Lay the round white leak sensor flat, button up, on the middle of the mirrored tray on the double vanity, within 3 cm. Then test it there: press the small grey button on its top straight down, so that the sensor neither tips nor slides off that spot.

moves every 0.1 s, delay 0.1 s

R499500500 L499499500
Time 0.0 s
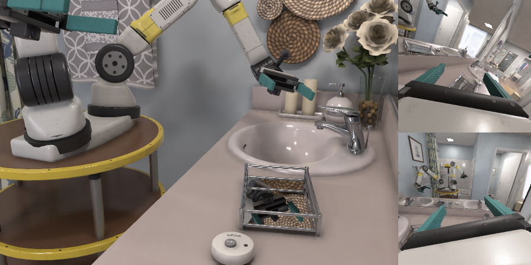C518 R460503396592507462466471411110e386445491 L564555503513507401405473485110e503479575

R503505499501499501500
R509514497502497504500
R517525495503496506500
R524535494504495506500
R528541493504494507500
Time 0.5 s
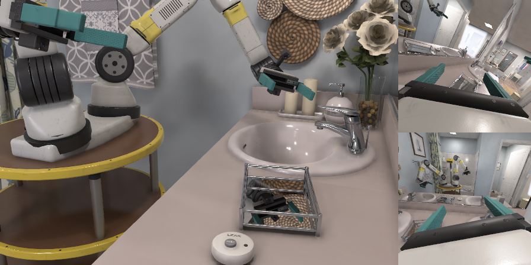C518 R467513394594515468473472408110e389444479 L564555503513507401405473485110e503479574

R528543493504494508500
R528544495505494509500
R527545496505494509500
R526546497505494509500
R526546498505493509500
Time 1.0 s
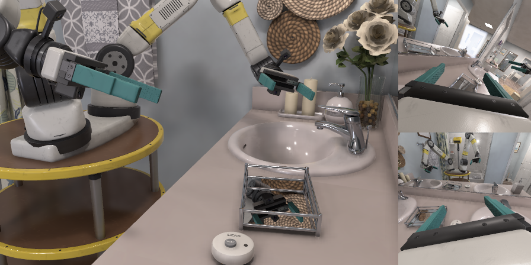C518 R483538391593533482489478403110e400446454 L564555503514507401405473485110e503478575

R525546500506493509500
R524547501506493510500
R523547502505493510500
R522547503505494509500
R521548505505494509500
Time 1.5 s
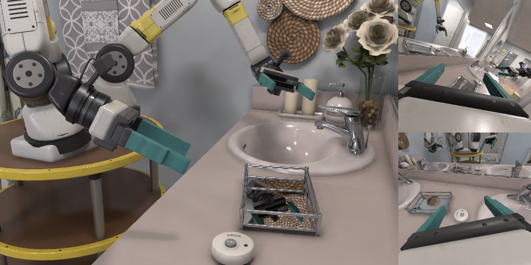C518 R497564392587550498505488401110e415455433 L564555503514507401405473485110e503478575

R520548505504494509500
R519548506504494508500
R518547507504495508500
R515540507503495507500
R511530506503496506500
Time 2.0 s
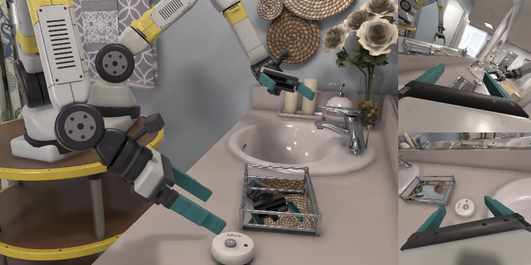C518 R508590395578562512518497402110e431469418 L564555503514507401405473485110e503478575

R506517504502497504500
R501506502
hold
hold
hold
